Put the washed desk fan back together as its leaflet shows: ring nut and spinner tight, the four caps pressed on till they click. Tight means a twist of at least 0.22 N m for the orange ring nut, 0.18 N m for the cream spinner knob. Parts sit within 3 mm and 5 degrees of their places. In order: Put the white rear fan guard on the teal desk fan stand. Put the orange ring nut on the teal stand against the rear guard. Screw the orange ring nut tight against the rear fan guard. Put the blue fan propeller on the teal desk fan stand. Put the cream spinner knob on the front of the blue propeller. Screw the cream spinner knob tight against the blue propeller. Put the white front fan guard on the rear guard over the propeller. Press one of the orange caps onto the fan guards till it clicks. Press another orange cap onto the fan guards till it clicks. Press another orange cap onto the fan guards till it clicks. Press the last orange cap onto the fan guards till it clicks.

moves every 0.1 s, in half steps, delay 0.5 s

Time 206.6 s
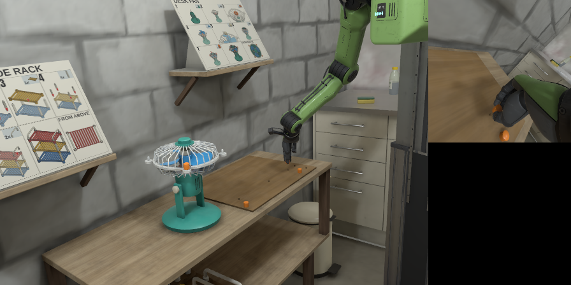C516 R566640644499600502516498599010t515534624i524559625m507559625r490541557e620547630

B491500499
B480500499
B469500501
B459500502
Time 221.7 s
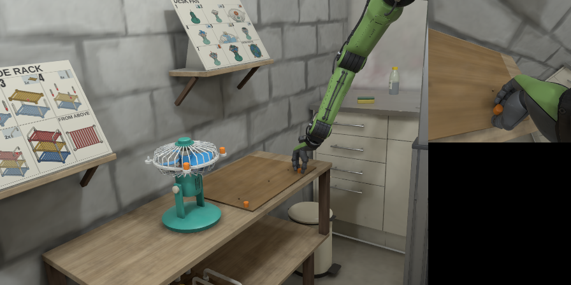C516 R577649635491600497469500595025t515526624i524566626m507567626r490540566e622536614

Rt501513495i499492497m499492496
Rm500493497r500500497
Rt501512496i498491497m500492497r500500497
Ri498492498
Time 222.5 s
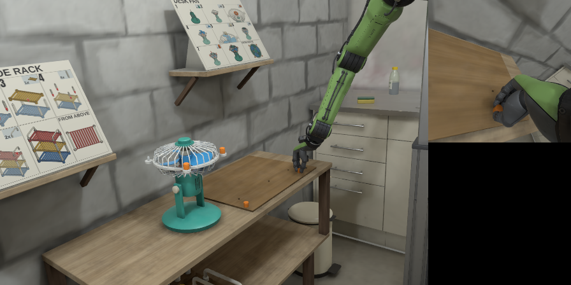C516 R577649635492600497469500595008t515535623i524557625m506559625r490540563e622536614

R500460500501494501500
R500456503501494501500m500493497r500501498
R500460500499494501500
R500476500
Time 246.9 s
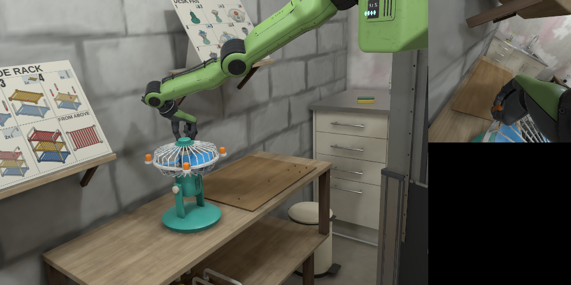C516 R463595579497600508579497561008t516536624i524559625m506558625r490543556e512523540

R474438481504500504500t500497500i500504500m500504500
R453438465505490515500t500493500i500507500m500507500r500498504
R439442449505480524500i499505500m500506500r500499505
R434444436505472532500r500499506
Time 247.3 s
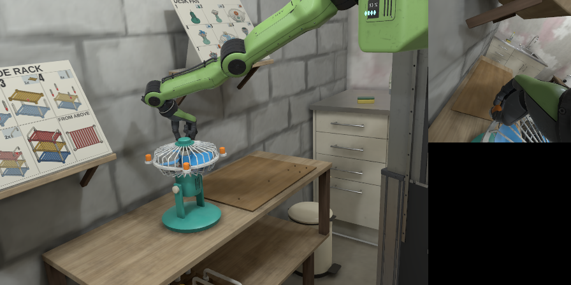C516 R463594579497600508579497561010t516534625i525560626m506559625r490543556e512523540

R438442426504470537500r500499506
R446436423503468538500r500499505
R456428421501468540500
R466422419501468540500
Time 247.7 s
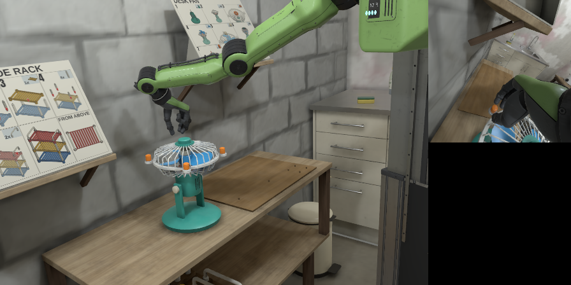C516 R456581574490599511578500563021t515529625i525566625m506565625r490542558e513523541

R479418417500470541500
R488416418499470540500
R498414419499470540500
R506416423497472538500
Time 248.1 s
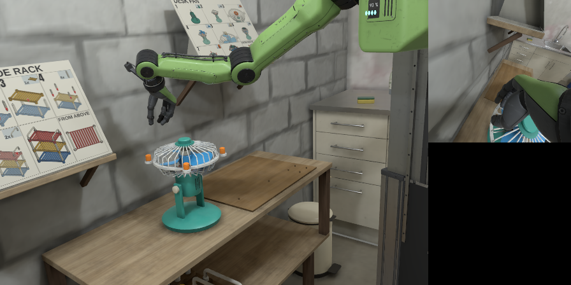C516 R443568559463592509559516579026t515526625i524567626m506568625r490541565e517529542

R508430436497476533500
R507448454498482523500
R503470473499490513500
hold
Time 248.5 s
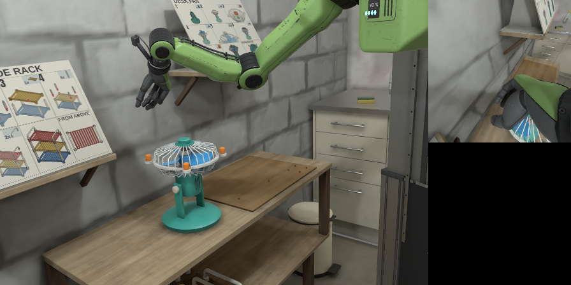C516 R438552543439579500537528588026t515526625i524567626m506568625r490541565e522534544

hold
hold
R500500500500500500500
hold
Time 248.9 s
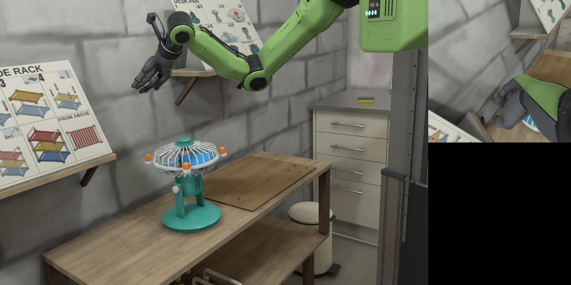C516 R439535529423562486512536593026t515526625i524567626m506568625r490541565e525535546

hold
hold
hold
hold
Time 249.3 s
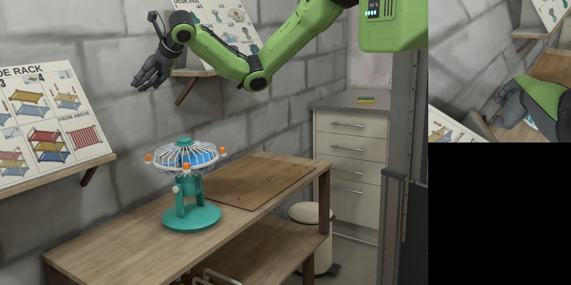C516 R439535529422561485511536592026t515526625i524567626m506568625r490541565e525536546

hold
hold
hold
hold
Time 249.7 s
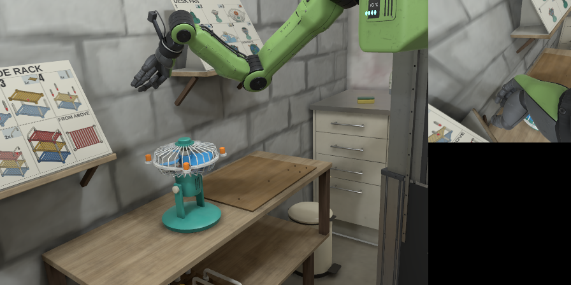C516 R439535529422561485511536593026t515526625i524567626m506568625r490541565e525536546

hold
hold
hold
hold
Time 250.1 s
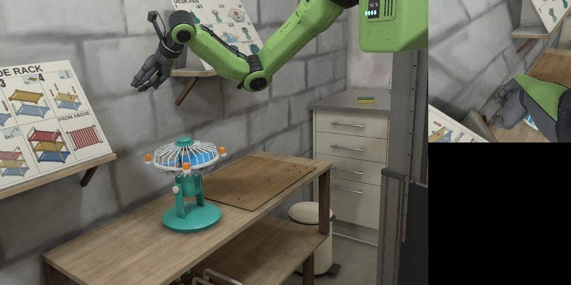C516 R439535529422561485511536593026t515526625i524567626m506568625r490541565e525536546

done
